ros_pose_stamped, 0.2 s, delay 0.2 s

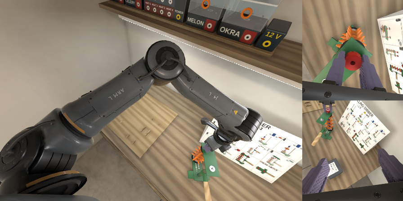R 543 -398 553, 30 66 -69, 94 -10 32, 94. L 537 75 231, 0 0 -100, 99 -11 0, 30. Base. Camera 200 63 841, 32 52 -79, 85 -53 0
right_pose: {position: {x: 0.5425, y: -0.3978, z: 0.5532}, orientation: {x: -0.641, y: -0.658, z: -0.372, w: 0.134}}
right_gripper: {position: 0.0940}
left_pose: {position: {x: 0.5365, y: 0.0750, z: 0.2307}, orientation: {x: -0.744, y: -0.668, z: 0.001, w: 0.001}}
left_gripper: {position: 0.0302}
base: {forward: 0.0000, left: 0.0000, turn_left: 0.000}

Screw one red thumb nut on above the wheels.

right_pose: {position: {x: 0.5421, y: -0.3979, z: 0.5531}, orientation: {x: -0.641, y: -0.658, z: -0.372, w: 0.134}}
left_pose: {position: {x: 0.5354, y: 0.0756, z: 0.2286}, orientation: {x: -0.956, y: -0.293, z: 0.000, w: 0.001}}
left_gripper: {position: 0.0179}
base: {forward: 0.0000, left: -0.0001, turn_left: 0.000}
